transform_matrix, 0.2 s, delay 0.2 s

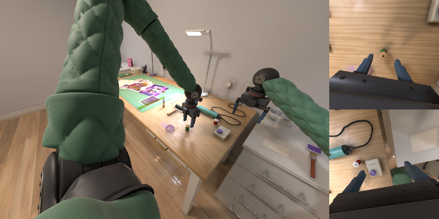R 771 134 156, 0 0 -100, 0 -100 0, 110. L 577 365 72, 0 0 -100, -26 -97 0, 60. Camera 121 70 523, 55 62 -56, 75 -66 0
right matrix: 1.000 -0.001 -0.001 0.771 -0.001 -1.000 -0.002 0.134 -0.001 0.002 -1.000 0.156; gripper: 0.110
left matrix: 0.966 -0.257 0.001 0.577 -0.257 -0.966 0.000 0.365 0.001 0.000 -1.000 0.072; gripper: 0.060

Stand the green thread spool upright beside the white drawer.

right matrix: 1.000 0.000 -0.002 0.771 0.000 -1.000 -0.003 0.134 -0.002 0.003 -1.000 0.155
left matrix: 0.966 -0.258 0.002 0.578 -0.258 -0.966 -0.001 0.365 0.002 0.001 -1.000 0.054
